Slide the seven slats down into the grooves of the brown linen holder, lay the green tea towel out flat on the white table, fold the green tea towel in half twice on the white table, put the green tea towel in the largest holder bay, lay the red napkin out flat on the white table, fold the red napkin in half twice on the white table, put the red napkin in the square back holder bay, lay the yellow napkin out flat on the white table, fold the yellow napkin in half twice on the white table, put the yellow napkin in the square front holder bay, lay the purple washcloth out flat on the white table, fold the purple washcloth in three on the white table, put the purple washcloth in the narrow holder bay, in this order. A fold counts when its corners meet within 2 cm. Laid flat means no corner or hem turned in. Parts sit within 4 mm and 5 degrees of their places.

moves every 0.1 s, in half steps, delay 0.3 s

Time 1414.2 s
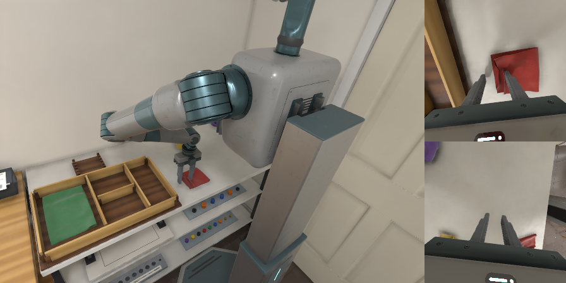C534 R534689555503597475530475408034e608599544 L490712469496600497579506561054e429613425

L492500491
L492500491499500502495
L492500491
L492500491500500500496
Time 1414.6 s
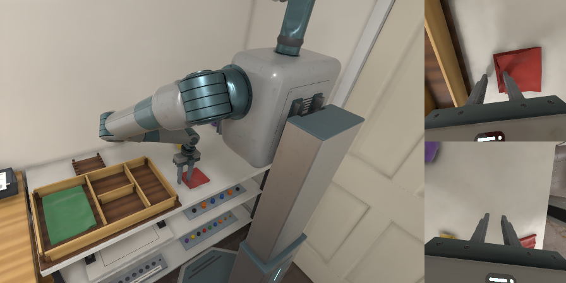C534 R534689555503597475530475408034e608599544 L489713468495600496579506561044e429613425

L492500491
L493500492500500500495
L493500492
L492498491
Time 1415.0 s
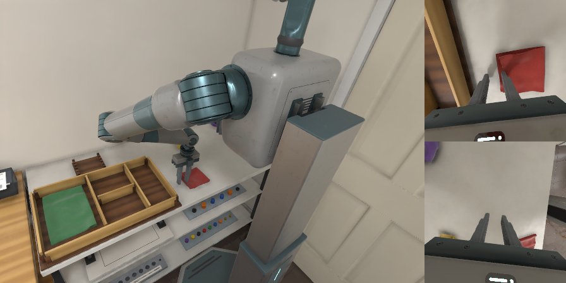C534 R534689555503597475530475408034e608599544 L487713467495600496579507561035e428612424

L490496493
L492494491
L493488492
L493484492500500500503
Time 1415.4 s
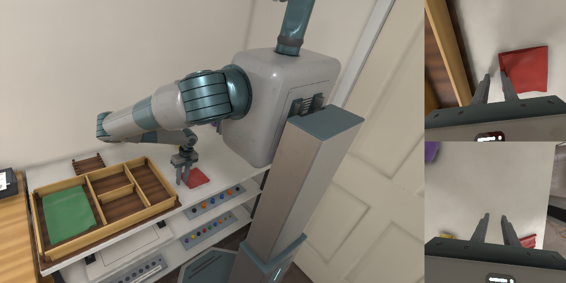C534 R534689555503597475530475408034e608599544 L486713466495600496579507561030e427612423

L493482492
L492482491500500500495
L493484492
L495486494
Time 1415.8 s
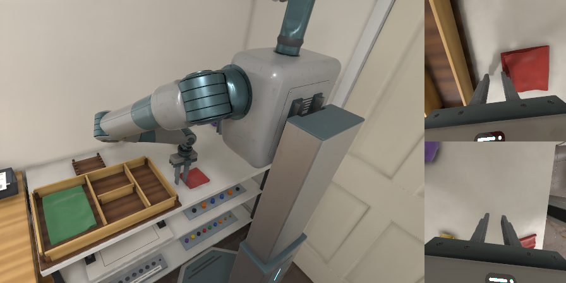C534 R534689555503597475530475408034e608599544 L485711465495600496579507561033e426611422

L496490495
hold
hold
hold
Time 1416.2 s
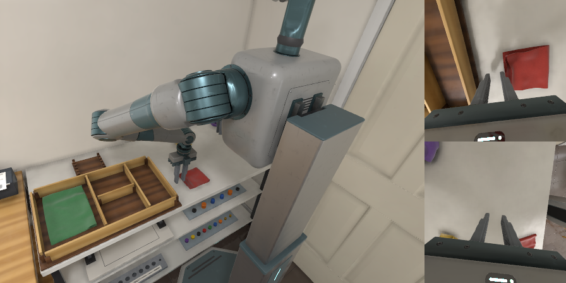C534 R534689555503597475530475408034e608599544 L484709464495600496579507561028e424610421

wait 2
L503492500
L506486502
L514474508503500500500
L520466513503500500505
L531466521
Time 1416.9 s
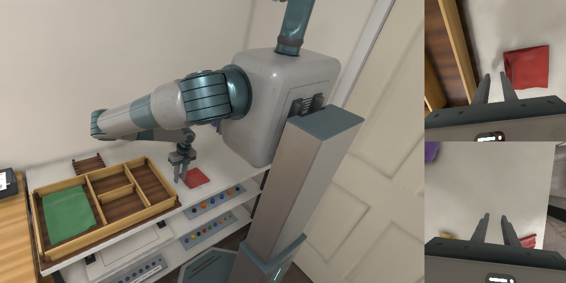C534 R534689555503597475530475408034e608599544 L484708464495600496579507561028e424609421

L543470530
L556480538
L564486544500500500504
L569492548
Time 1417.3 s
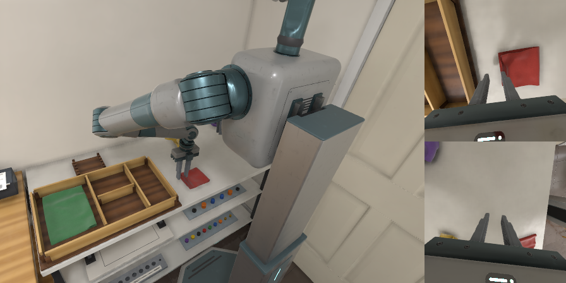C534 R534689555503597475530475408034e608599544 L487703467495600497579506561033e424608423

L571494549500500500503
L569494548
L563494546
L550494536
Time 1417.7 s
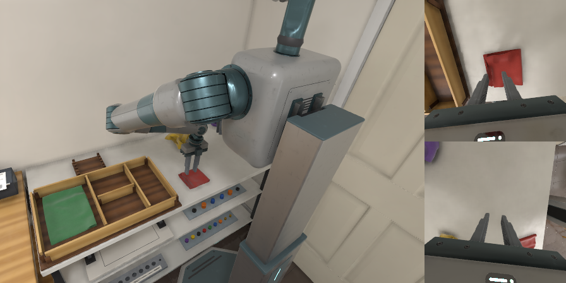C534 R534689555503597475530475408034e608599544 L496701474495600497579506561037e432609432

L536496525
L522496511
L509498504502500501505
L503498500
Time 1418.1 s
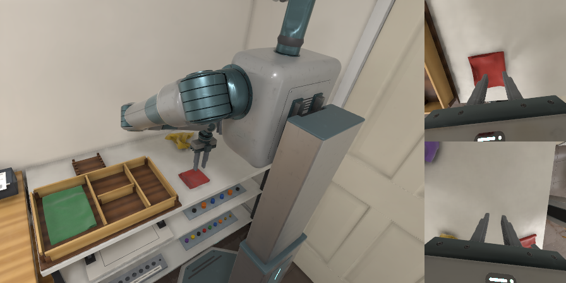C534 R534689555503597475530475408034e608599544 L508700482495600496579507561040e441611441

L501498498500500500496
L500498497
hold
hold
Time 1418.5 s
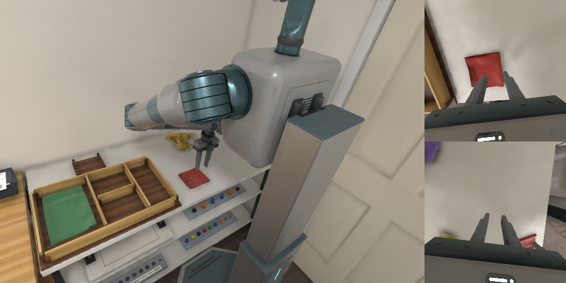C534 R534689555503597475530475408034e608599544 L510700484494600497579507561045e444611443

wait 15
L504504488499500502500
L509510479498500506500
L515518467493500510500
L521522463492500511500
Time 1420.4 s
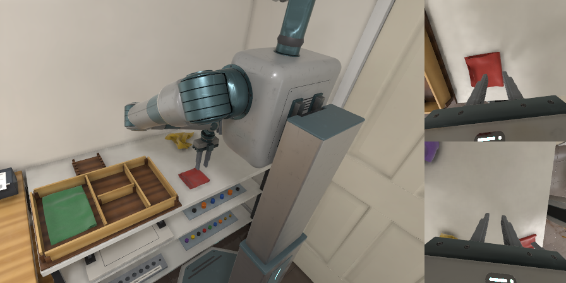C534 R534689555503597475530475408034e608599544 L510700484494600496579507561042e444611443

L523524460490500513500
L522524461490500513500
L517522468
L510518477495500506500
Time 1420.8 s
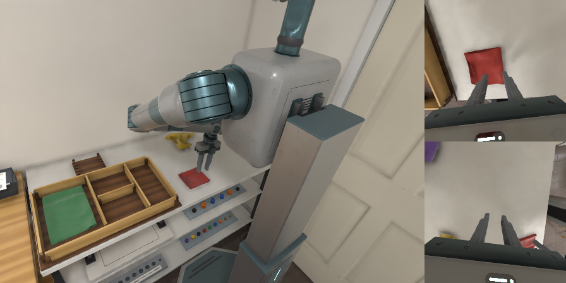C534 R534689555503597475530475408034e608599544 L511702480491599494579511561042e447613444

L504516485
L500514490
L496512495
L494510495
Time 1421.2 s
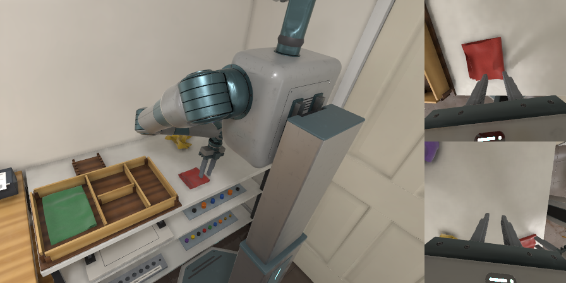C534 R534689555503597475530475408034e608599544 L515707475485598489578519560042e453616446

L492508494
L493506492
L492506491
L492506491
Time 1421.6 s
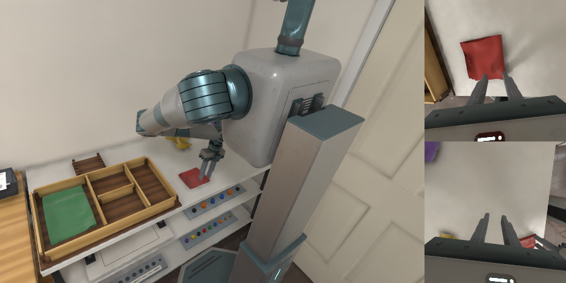C534 R534689555503597475530475408034e608599544 L515709474484598488578520560042e454618445

L492506491
L492506491
L493508492
L493508492
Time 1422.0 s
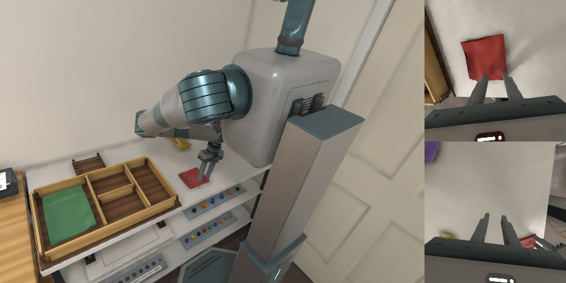C534 R534689555503597475530475408034e608599544 L514711473484598488578520560042e453618444

L494508495
L494508495
L495508494
L495508494
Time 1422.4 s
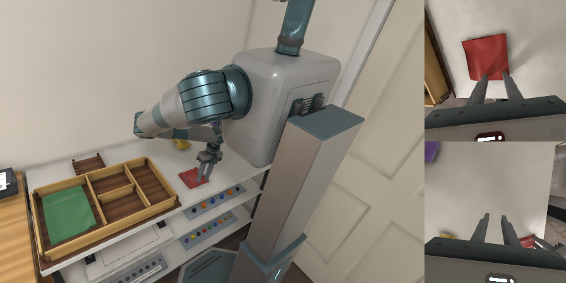C534 R534689555503597475530475408034e608599544 L512712472484598488578520560042e452619443

hold
hold
hold
hold
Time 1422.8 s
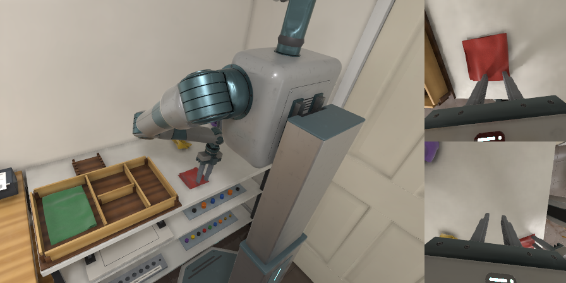C534 R534689555503597475530475408034e608599544 L512713471485598488578519560042e451619442

L495504494
L495498494
L494490495
L495482496
L498476499
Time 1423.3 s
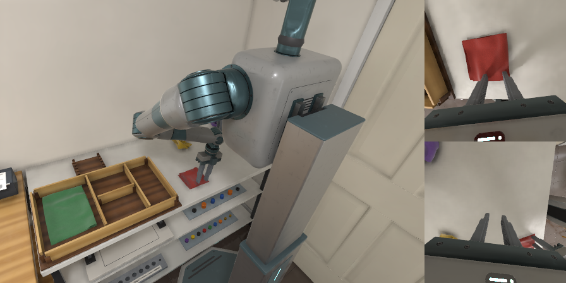C534 R534689555503597475530475408034e608599544 L512713471485598489578519560042e451619442

L500472500
L499472502
L497474508501500498500
L492480514504500495500
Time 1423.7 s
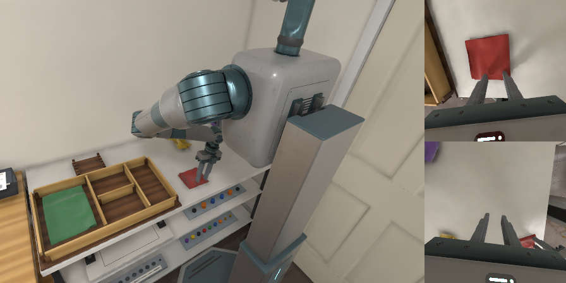C534 R534689555503597475530475408034e608599544 L511710471484598488578520560042e450618443

L490484523506500492500
L487486527507500490500
L485486529509500492500
L488486526508500493500
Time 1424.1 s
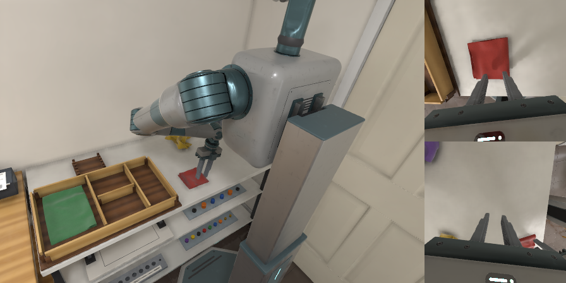C534 R534689555503597475530475408034e608599544 L511706473486598489578518560042e449616443

L490490523505500494500
L495494514504500495500
L495496506
hold
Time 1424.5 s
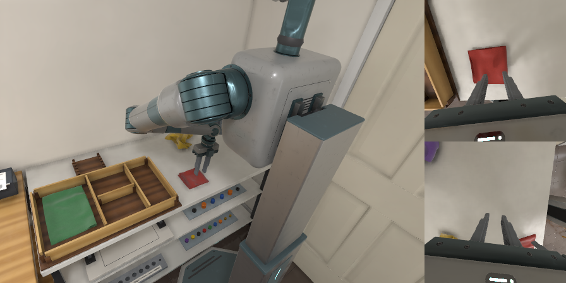C534 R534689555503597475530475408034e608599544 L509704478490599493579512561042e445613442

hold
hold
hold
hold
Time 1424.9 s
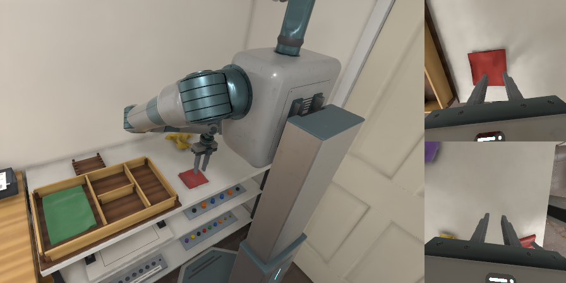C534 R534689555503597475530475408034e608599544 L508704480492600495579510561042e444613442

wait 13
L503508502
L506516509501500498504
L509526517
L510530520501500498497
L508530519501500498500
L508528516
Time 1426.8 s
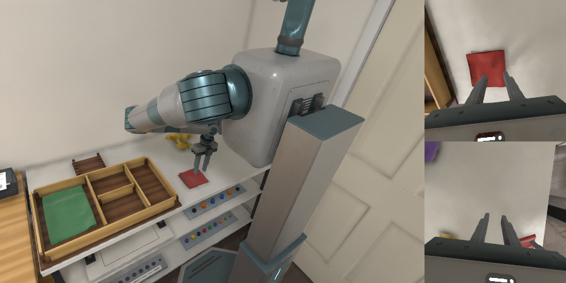C534 R534689555503597475530475408034e608599544 L508705481492600495579509561046e444613442

L506524509
L503522502
L500520497
L500518497
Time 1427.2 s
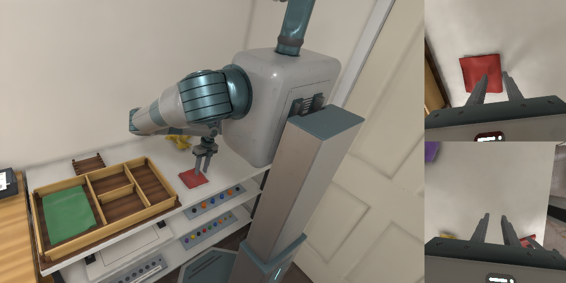C534 R534689555503597475530475408034e608599544 L510711484493600495579509561043e448615443

L498514499
L498508499501500498503
L498504496
L496504495500500500494
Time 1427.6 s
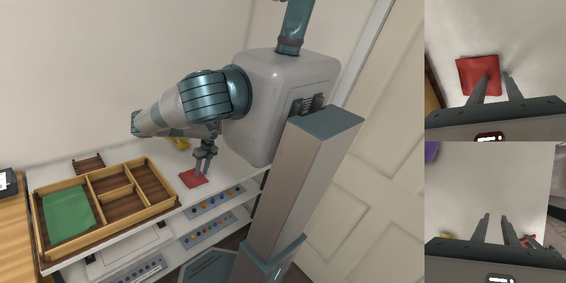C534 R534689555503597475530475408034e608599544 L510714485493600495579509561043e450617442

L498504496
L494504495502500501497
hold
L492504494500500500497
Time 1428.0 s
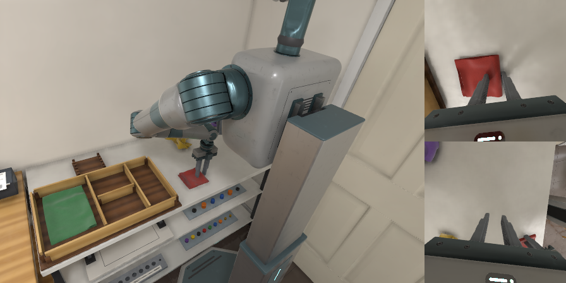C534 R534689555503597475530475408034e608599544 L510715484494600495579508561036e449618442

L490502493499500502500
L492502491499500502496
L490502490
L492502491499500502496
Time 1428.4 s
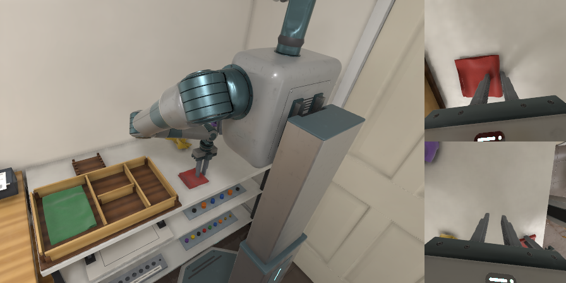C534 R534689555503597475530475408034e608599544 L510715484494600496579507561030e449618441

L492502491
L492502491499500502497
hold
L492502494499500502497
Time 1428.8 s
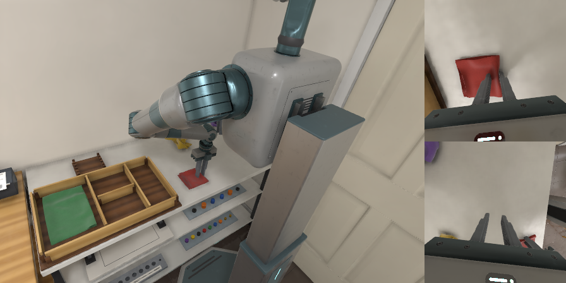C534 R534689555503597474530475408034e608599544 L509715484494600496579507561024e448618441

hold
hold
hold
L494502495500500503497
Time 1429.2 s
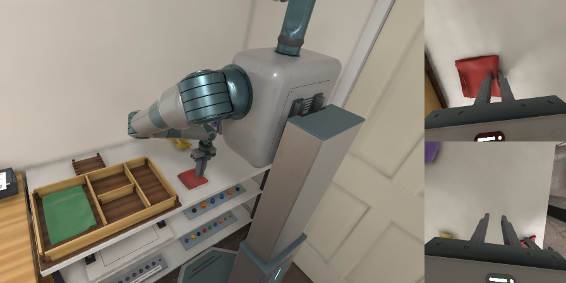C534 R534689555503597475530475408034e608599544 L508715483494600496579507560019e447617440

L494502495500498503496
L494504495
L494504495499498502496
hold
L494504495499500502496
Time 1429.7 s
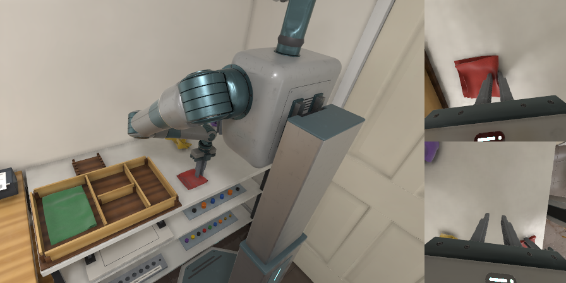C534 R534689555503597475530475408034e608599544 L508715483493600496579508560017e447617440

L492504494
L492504494500500500497
hold
L494504495
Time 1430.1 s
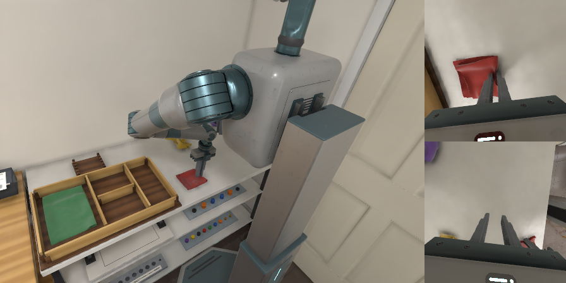C534 R534689555503597475530475408034e608599544 L507715483493600495579508561011e447617440

L494504495
L494504495502500501497
hold
L495504494
